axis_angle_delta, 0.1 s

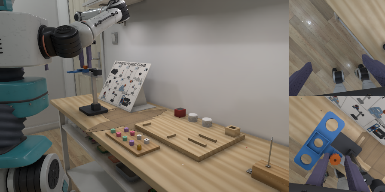R 486 -206 258, 0 -2 -100, -46 -89 1, 39. L 508 92 247, 0 0 -100, 0 -100 0, 128. Base. Camera -729 -469 359, 97 -5 -23, -6 -100 -1

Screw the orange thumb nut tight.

right position: 0.1 0.0 0.0; rotation: 0.00 0.02 1.00 27.0
base: 0.0 0.0 0.0
